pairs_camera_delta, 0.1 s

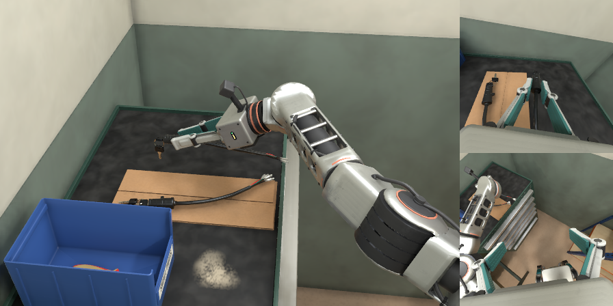R 435 -96 802, -31 39 87, 80 -39 46, 144. L -99 -32 1106, -83 19 53, 35 -56 75, 22. Camera 732, 0 -80 -60

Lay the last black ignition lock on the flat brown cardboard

R: position x=+0 y=+0 z=+0 | L: position x=-30 y=+24 z=-26 rotation rx=+0.0 ry=-4.0 rz=-3.0 grip=-22
